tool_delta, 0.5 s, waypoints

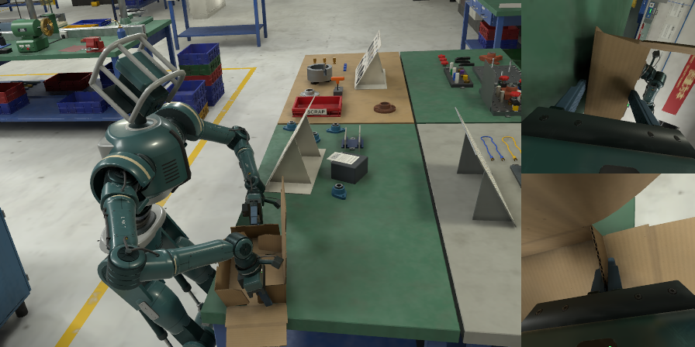R -59 969 1086, 30 95 2, -1 3 -100, 2. L -93 929 1382, -1 28 -96, 0 -96 -28, 77. Base. Camera 986, -4 46 89, 100 8 0

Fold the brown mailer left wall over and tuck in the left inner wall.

R497500504501500500498 L500507507504500500491 B500500500
